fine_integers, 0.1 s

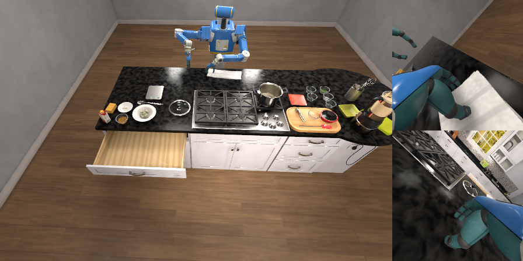R 545 -390 1056, 0 0 -100, 100 -1 0, 50, tips 15 14 124, 21 79 125, 4 79 125. L 494 -142 931, 1 6 -100, 11 99 6, 55, tips 15 -12 124, 21 -81 125, 4 -82 125. Base. Camera 2473 -220 2349, -61 -3 -79, -4 100 -1
54478,-39000,105629,22315,22075,-18,4997,1466,1412,12413,2145,7881,12541,411,7937,12512,49428,-14215,93112,1767,31334,880,5491,1468,-1196,12401,2117,-8128,12517,379,-8245,12511,0,0,0

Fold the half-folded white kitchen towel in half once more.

54498,-38994,105612,22319,22078,-19,5030,1477,1451,12413,2141,7887,12543,414,7904,12510,49529,-13671,93080,1776,31342,863,4026,1478,-1799,12403,2118,-7446,12516,379,-7631,12511,1,-20,-1
